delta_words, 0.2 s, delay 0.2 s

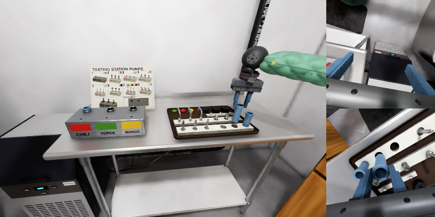R 369 263 550, 0 100 0, -98 0 22, 34. L -556 143 279, 0 100 0, -99 0 -10, 110. Base. Head -6 27. Camera 1344, 0 46 89, 100 0 0

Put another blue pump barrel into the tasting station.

R left 53 up 23 away 3 close 10 L right 0 B500500500 E501500
